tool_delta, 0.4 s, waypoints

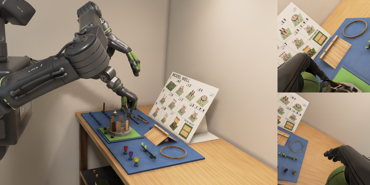R -60 209 1035, 0 100 0, 99 0 15, 96, tips 15 -12 123, 21 106 124, 4 106 125, -13 107 122, -28 104 102. L -25 485 1368, 4 100 0, -100 4 -2, 0, tips 15 -39 125, 17 -52 126, 7 -44 66, -10 -41 59, -22 -41 54. Base. Camera 601, 1 26 96, 100 -4 0

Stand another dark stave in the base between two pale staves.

R500500500t500500500 L500500508500500500500t501492498i501506498m500500500r500500501l501501501 B500500500
